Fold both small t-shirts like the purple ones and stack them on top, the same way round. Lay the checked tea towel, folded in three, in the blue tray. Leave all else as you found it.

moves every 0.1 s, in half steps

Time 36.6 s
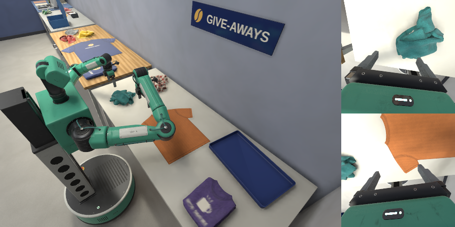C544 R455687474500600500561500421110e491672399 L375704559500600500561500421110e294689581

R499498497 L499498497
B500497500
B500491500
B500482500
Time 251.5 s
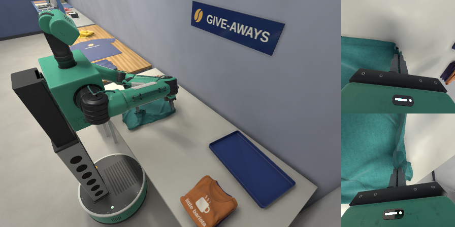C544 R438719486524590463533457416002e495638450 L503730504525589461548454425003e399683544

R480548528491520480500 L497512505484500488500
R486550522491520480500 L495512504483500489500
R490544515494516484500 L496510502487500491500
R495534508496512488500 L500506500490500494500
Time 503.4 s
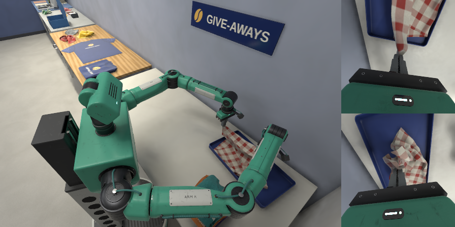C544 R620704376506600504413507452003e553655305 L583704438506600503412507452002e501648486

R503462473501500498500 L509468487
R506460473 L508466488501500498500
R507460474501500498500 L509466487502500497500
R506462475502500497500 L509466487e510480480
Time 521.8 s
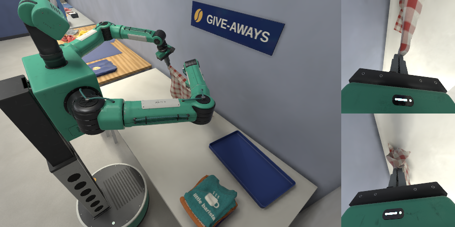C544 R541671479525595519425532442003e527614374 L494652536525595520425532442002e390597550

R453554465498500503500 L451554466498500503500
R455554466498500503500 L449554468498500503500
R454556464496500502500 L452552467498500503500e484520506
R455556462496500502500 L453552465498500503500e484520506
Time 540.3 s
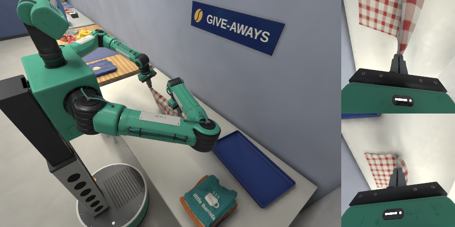C544 R515680445514598511423518439002e527619347 L463679513515598511423519439002e377610555

R541436536502500497500 L546430539
R543436537 L547432537501500498500
R546434536e505466529 L546434536
R544434535501500498500 L542438531502500497500
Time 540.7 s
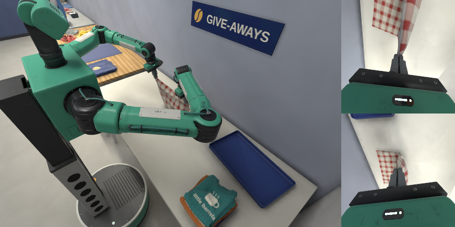C544 R525666453515598512423519439002e528612353 L474665521516598512423519439002e380603554

R544432535 L538438526
R542434534504500498500 L533436523503498499500
R542436531502498497500 L528438520503496499500e520468491
R545438519501496498500 L529440511501494498500e524468489
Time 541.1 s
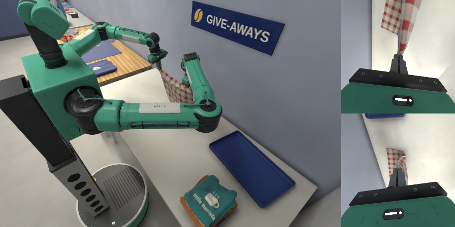C544 R534653460516598513424521438002e529606359 L481652526516598513424521438002e384597552

R548438510501492498500 L531444501500494500500
R553444503500492500500 L534446491500492500500
R554446501500492500500 L535448487500492500500
R548450502501494498500 L532450487500492500500
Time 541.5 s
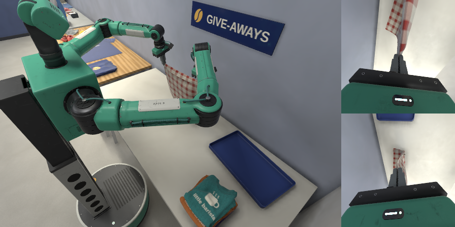C544 R546641461515598514428520434002e529601361 L489641524515598514428521434002e391592548

R546450506501494498500 L530450491501492498500
R541452507500494500500 L528452494501494498500
R541452507500492500500 L529452495500494500500
R541452507499492497500 L529452495500494500500e535474475
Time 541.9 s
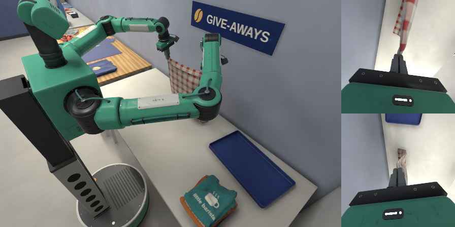C544 R556631462514598515431520430002e528597364 L496631523515598514431521431002e398587544

R539454506501494498500 L527454496500494500500
R538454508501494498500 L524452496500494500500
R536456507501494498500 L522454495501494498500
R532460509 L520456494501494498500
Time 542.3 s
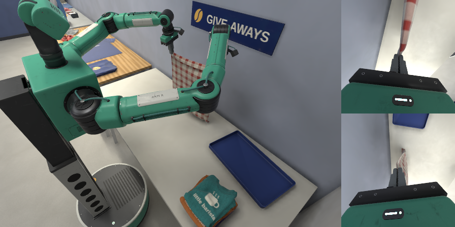C544 R565622464514598516434521428002e527592369 L502621522514598515434521428002e404581539

R532460506500496500500 L520460494500494500500
R532464506498494499500 L520460494500494500500
R533464504499494497500 L519462496500494500500
R530464505501494498500 L519464496501494498500
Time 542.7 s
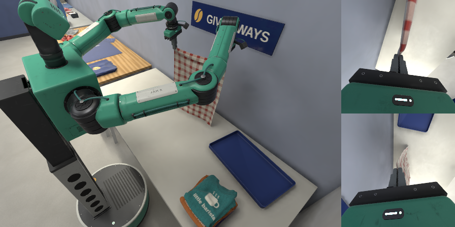C544 R572614465513598516437521425002e526588375 L507613521513598516437521425002e409578534

R527464506 L518466495501494498500
R520470506501496498500 L512472493
R511478505 L507480497500498500500e516488482
R502488504498498499500 L501490498
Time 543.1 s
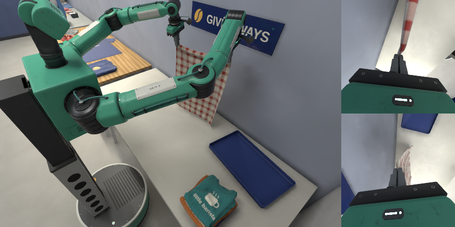C544 R577609467513598517439521424002e524585380 L510608520513598516439521424002e413574530

L498496499
hold
hold
hold
